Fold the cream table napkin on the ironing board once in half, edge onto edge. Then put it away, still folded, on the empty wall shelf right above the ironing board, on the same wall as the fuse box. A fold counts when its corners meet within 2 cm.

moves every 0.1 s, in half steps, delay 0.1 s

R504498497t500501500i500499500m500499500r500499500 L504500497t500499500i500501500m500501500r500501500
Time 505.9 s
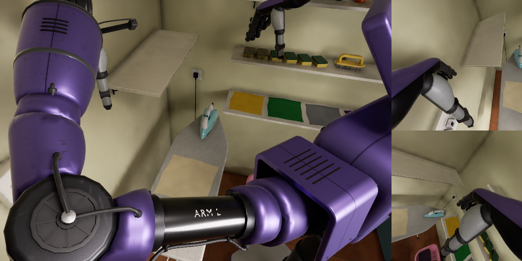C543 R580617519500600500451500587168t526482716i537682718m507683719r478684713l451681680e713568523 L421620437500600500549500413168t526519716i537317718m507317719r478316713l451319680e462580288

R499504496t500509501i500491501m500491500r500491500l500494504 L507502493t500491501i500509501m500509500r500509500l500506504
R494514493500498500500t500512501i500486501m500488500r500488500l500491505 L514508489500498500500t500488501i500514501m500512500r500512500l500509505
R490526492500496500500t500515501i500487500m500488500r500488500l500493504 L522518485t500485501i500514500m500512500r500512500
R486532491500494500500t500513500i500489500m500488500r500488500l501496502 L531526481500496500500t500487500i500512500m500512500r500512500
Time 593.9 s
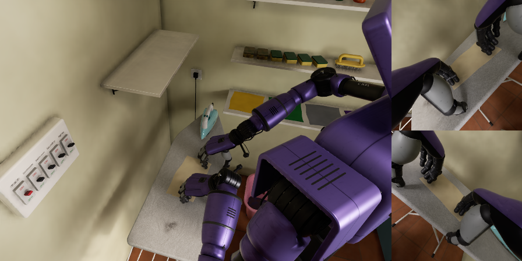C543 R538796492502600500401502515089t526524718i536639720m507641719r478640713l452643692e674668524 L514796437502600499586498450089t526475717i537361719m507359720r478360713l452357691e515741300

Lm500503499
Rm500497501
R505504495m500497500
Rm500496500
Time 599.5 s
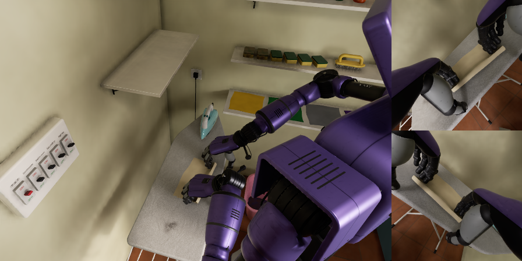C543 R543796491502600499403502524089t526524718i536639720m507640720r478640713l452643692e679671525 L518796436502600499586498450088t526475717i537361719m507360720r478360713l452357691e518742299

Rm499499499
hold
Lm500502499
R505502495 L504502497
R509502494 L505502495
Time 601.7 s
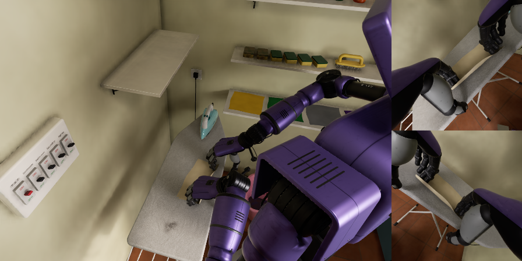C543 R549796488502600499403502524088t526524718i536639719m507639719r478640713l452643692e684672527 L523796433502600498586498450088t526475717i537361719m508361719r478360713l452357691e520742297

R507492496i501500501 L507490496
R507492494 L509488494m499499500
R511494494 L514492491
R515496493m500501500 L518496490
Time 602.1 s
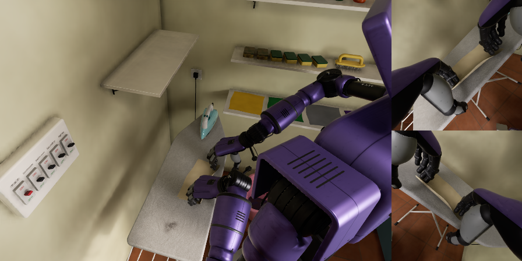C543 R550795488503600499403503524088t526524718i537639720m507639719r478640713l452643692e684672527 L524794433503600499586497449088t526475717i537361719m507362719r478360713l452357691e520742298

R517498492 L522500489
R518502490 L524500489
R518504490 L522504489
R518506490 L521508492
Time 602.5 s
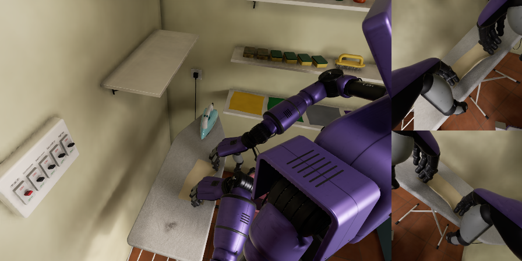C543 R554795487502600499403503524088t526524718i537639720m507639719r478640713l452643692e687672528 L529794431502600499586497450088t526475717i537361719m507361719r478360713l452357691e523743296

R515506493 L517510492
R509506496 L513506493
hold
L502500498
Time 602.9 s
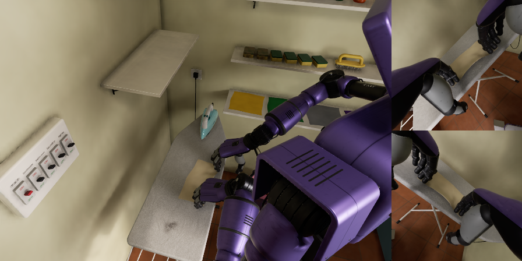C543 R556796486503600499403503524089t526524718i537639720m507639719r478640713l452643692e689673528 L532796430502600499586497450088t526475717i537361719m507361719r478360713l452357691e525744295

hold
hold
R503494495 L502494498
R501486496i500501499 L500486498
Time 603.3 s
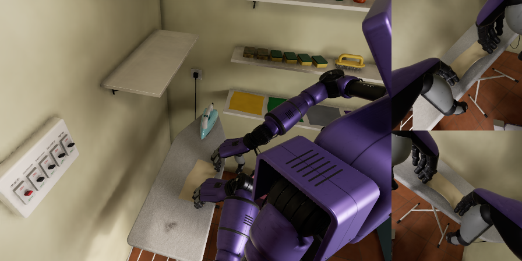C543 R556796486503600499403503524088t526524718i537639720m507639719r478640713l452643692e689673528 L532796430503600498586497449088t526475717i537361719m507361719r478360713l452357691e525744295

R498480498e484478503 L496482501e488504529
R494480501 L493480504
R486484503 L483484508
R481486506 L478486511
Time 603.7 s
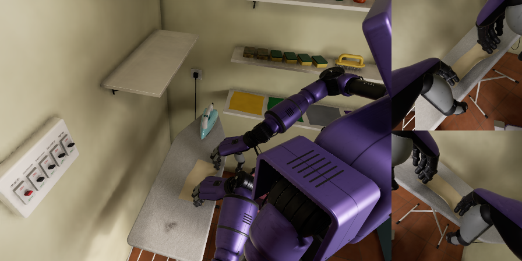C543 R555792486503600499403503524089t526524718i537639719m507639719r478640713l452643692e688670529 L531792430502600499586497449088t526475717i537361719m507361719r478360713l452357691e524743297

R479490508 L476490511
R481494508 L478494511
R487498505i500499501 L485498505
R495498503 L494500501
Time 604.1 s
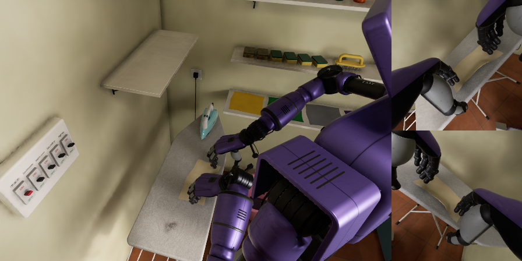C543 R550791488504600499403504523089t526524718i537640719m507639719r478640713l452643692e684667529 L525790433503600498586496449088t526475717i537361719m507361719r478360713l452357691e521743299

R500498498
L500498498
hold
hold
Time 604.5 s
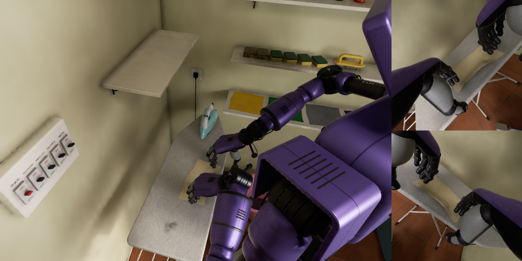C543 R549791489503600499403503524088t526524718i537639720m507639719r478640713l452643692e683667528 L525791434503600498586497449088t526475717i537361719m507361719r478360713l452357691e521743300

R500500498t500504500i500495500m500496500r500496500l500498500 L498500498t501496500i500504500m500504500r500505500l500503500
R496500499t500512500i500487500m500488500r500488500l500490500 L494500501t501488500i500512500m500512500r500512500l500511500
R488502502500498500500t500512500i500487500m500488500r500488500l500490500 L489502504i500512500m500512500r500512500
R482506504t500511500i500486500m500488500r500488500l500490500 L485504505502502502500t500489500i500512500m500512500r500513500l500511500
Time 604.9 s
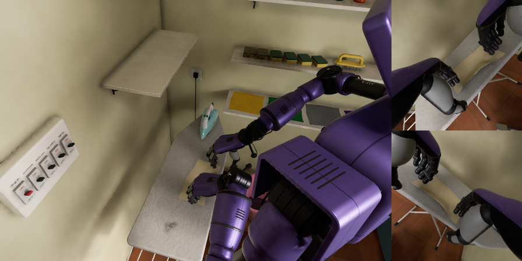C543 R548791489503600499403503523073t526532718i537630720m507631719r478632713l452637692e683667528 L524791434503600498586497449073t527468718i537369719m507369719r478369713l452364691e520743300

R480508504500498502500t500510500i500486500m500488500r500488500l500490500 L481506506t499491500i500512500m500512500r500513500l500511500e479496519
R484508501t500510500i500493500m500488500r500488500l500489500 L482510504t499491500i500512500m500512500r500512500l500511500
R488510502t500511500i500494500m500495500r500495500l500489500 L486512503t500491500i500505500m500506500r500506499l500510500
R492512502t500504500m500495500r500495500l500495500 L492512502500502502500t500492500i500505500m500504500r500503499l500505500
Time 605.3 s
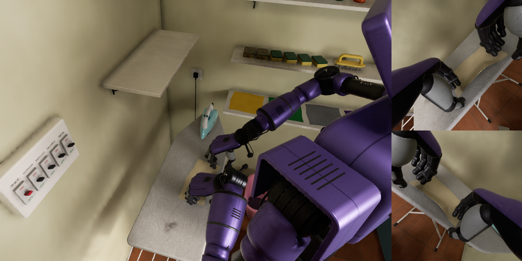C543 R544793490503600499402504522045t527545718i537616720m507616719r478617713l452624692e679667527 L519793436502600499586497449046t526456718i537384719m507384719r478384713l452378691e517742300

R498512500t500505500l500496500 L498512500t501497499i500503499m500502499r500501500l500503500
R502512498t500503499i500497499 L502512498t500499500i500503500m500502500
R503510495i500500499 L501510496t500496499i500502499m500502499
R503506495t500501500 L502506498t501487498i500505499m500503499r500505500l500505500
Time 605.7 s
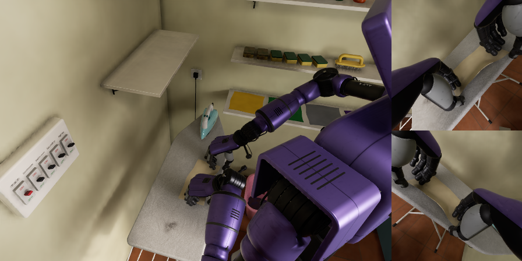C543 R543796491503600499402503522035t527551718i537612719m507613719r478614713l451618692e678669526 L519796436502600498585498448038t526451717i537387719m507387719r478386713l452382691e517741299

R502502498 L500502498t500499500i500500501m500501500r500503500l500503500
R500502498 L498500500t500497499i500502500m500502500r500505500l500505500
R496502499i500501501 L496500501t499506502i500497501m500498501r500497500l500497500
R492502500m501501500 L494500501i500496501m500497501
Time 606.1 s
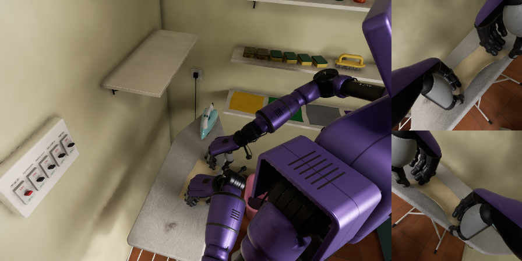C543 R543796491502600499403502522035t527551718i537612719m507612719r478614713l451618692e678670526 L518796436501600499585498448029t527445716i537390719m507389719r478390713l452387691e517741299

R490502502i500502501 L490500502
R490502502i500504501m501502500 L488500502t500501500i500496501
R493502504m500502501 L488500502m500498501
R493502504i500505502 L490502502
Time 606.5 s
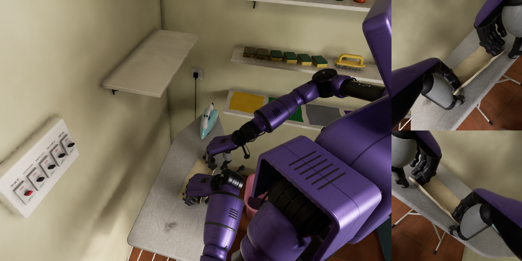C543 R540796492502600499402503522034t527551718i537610719m508613719r478614713l451618692e676670525 L516796437501600499585498448035t526449718i536387719m507387719r478386713l451382691e516741299

Ri500506502 Li501497500
hold
Rm499501500 L500502498
Ri500505500
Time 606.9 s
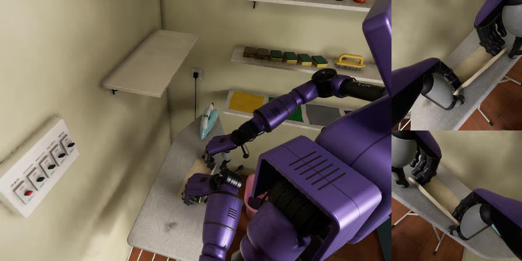C543 R539796492502600499402502522036t527551718i537612720m507614720r478614713l451618692e676670525 L515796438501600499585498448036t526449718i537386719m507387719r478386713l451382691e516741299

Rt499505500i500496500m500496500r500496500l500495499 Lt500496500i500503500m500503500r500505500l500505500
R498502500502500502500t499506500i500495500m500495500r500495500l500494499 L498500498502500502500t500495500i500504500m500505500l500506500
R494502501502502502500t500506500m500495500r500495500l500494500 L496500499i499504500m500505500r500505500l500506500
R496502501500502502500t500502500m500499500r500494500l501494500 L498500498500500502500t500496500i499505500m500504500r500503500
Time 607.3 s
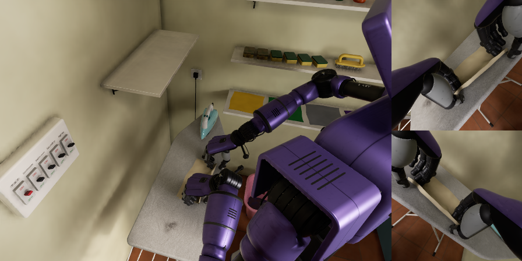C543 R538796492501600500402501522027t526556718i537608720m507610719r478610713l451613691e676670525 L514796438501600500585499448029t526445718i537389719m507391719r478391713l451388691e516741299

R498502500500502502500t500505498i500497499m500498499r500494500l501494500 L498500500500500502500t500498500i500504500
Rt500501500i500499500m500497500r500499500l501500500 L500500500t500497499i500501500r500504500l501504500
Rr500502500l500502500 Lt500499500i500502500r500500499l501500500
Rt500498501i500501501 Lt500497499m500501499r500504500l500504500
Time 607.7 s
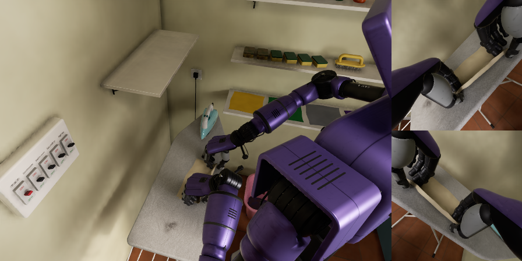C543 R537797493500600500403500523021t526559717i537605719m507607719r478605713l452609691e676672524 L514797438500600500585500448022t527441717i537392719m507394719r478395713l452391691e516741299

Rt500499500 Lt500493498i500504499m500502499
Lt500501500i500501500m500500501r500499500l500498500
Lm500499501
Ri500502500
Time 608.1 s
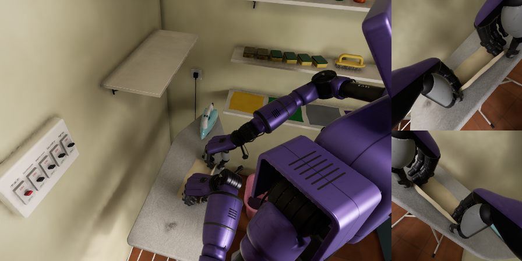C543 R537796493500600500403500523021t526558718i537605719m507606719r478607713l452610691e676672524 L514797438500600500585500448018t527439716i537395719m507395719r478395713l452391692e516741299

Rt500505500i500496500m500496500r500496500l500496500 Lt500499501i500503500m500504500r500504500l500506500
Ri500495500m500495500r500495500 Lt500497501i500505500l500506500
Rt500505500m500495500r500495500l500495500 Lt500496500i500505500m500505500l500506499
Rt500505500i500494500m500495500r500495500l500495500 Lt500495500i500505500m500505500r500505500l500506499
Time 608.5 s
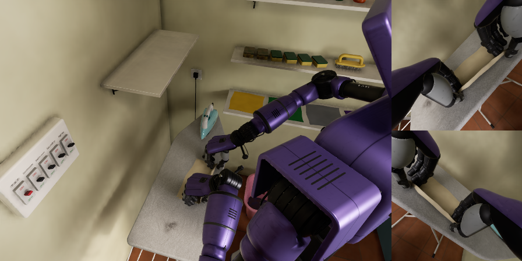C543 R537796493500600500403500523013t526562718i537602720m507602719r478603713l452607691e676672524 L514796438500600500585500448015t526440718i537398719m507398719r478398713l452395692e516741299

Rt500505500i500494500m500495500r500495500l500495500 Lt500495500i500505500m500505500
Rt500505500i500494500m500495500r500495500l500495500 Lt500496500i500505500m500505500r500505500l500504500
Rt500505500i500493500m500495500r500495500l500495500 Lt500495500i500505500m500505500r500505500l500504500
Rt500505500i500493500m500495500r500495500l500495500 Lt500495500i500506500m500505500r500505500l500504500
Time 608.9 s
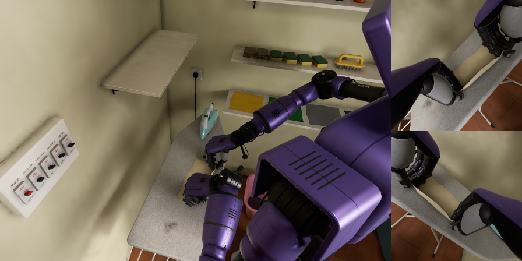C543 R537796493499600500403500524002t526568718i537596720m507596719r478597713l452600691e676672524 L514796438500600500585500448004t527435718i537404720m507404719r478403713l452401691e516741299

Rt500505500i500492499m500494500r500495500l500495500 Lt500494500i500506500m500505500r500505500l500504500
Rt500505499i500497498m500494499r500495500l500495500 Lt500493499i500507499m500505500r500505500l500504500
Rt500508498i500493498m500498499r500495500l500495500 Lt500495499i500503499m500505500r500505500l500504500
Rt501514496i499490497m500498498 Lt500490497i500507498m500502499
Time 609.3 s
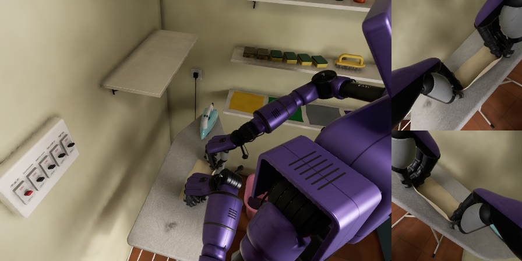C543 R537796493500600500403500524000t526568719i537593721m507590720r478590713l452594691e676672524 L514796438500600500585500448000t527432719i537408721m507410720r478410713l451406691e516741299

R504502497t501519494i499486496m501497498 Lt501484495i499510497m500502498
Rt501521493i498486495m501496498 Lt501480494i499513496m500503498
hold
hold
